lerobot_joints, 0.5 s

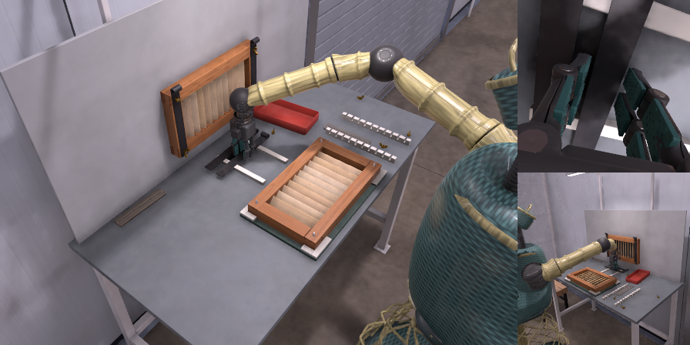R joints 105 5 57 65 -61 -69 -51, 894 98 21, 1 0 -100, -98 -19 -1, 39. Torso joints 597. Base. Camera -108 895 1127, 55 -48 -69, -66 -75 0
{"j1.pos": 105.5, "j2.pos": 4.6, "j3.pos": 56.9, "j4.pos": 65.0, "j5.pos": -61.1, "j6.pos": -69.4, "j7.pos": -50.6, "grip.pos": 34, "t1.pos": 597.1, "forward.pos": 0.0, "left.pos": 0.0, "turn_left.pos": 0.0}

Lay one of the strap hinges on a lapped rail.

{"j1.pos": 105.6, "j2.pos": 4.7, "j3.pos": 56.9, "j4.pos": 65.2, "j5.pos": -61.1, "j6.pos": -69.4, "j7.pos": -50.5, "grip.pos": 0, "t1.pos": 597.1, "forward.pos": 0.0, "left.pos": 0.0, "turn_left.pos": 0.0}
